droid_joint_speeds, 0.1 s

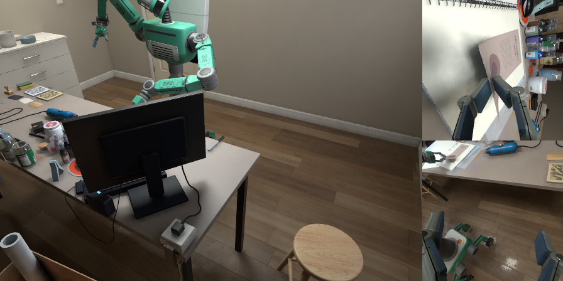R joints 153 8 -77 131 63 -89 51, 269 -495 1024, 58 52 -63, 34 -85 -40, 116. L joints 71 47 87 112 16 60 -8, 613 231 795, 82 -7 -57, 57 -5 82, 3. Torso joints 231. Base. Camera 1350 1443 1542, -64 -53 -56, -63 78 -2

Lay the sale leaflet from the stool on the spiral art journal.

[0.00, 0.00, 0.00, 0.00, 0.00, 0.00, 0.00, 0.00, -0.09, 0.01, -0.05, 0.03, -0.15, 0.01, 0.10, 1.00, 0.000, 0.000, 0.000, 0.00]
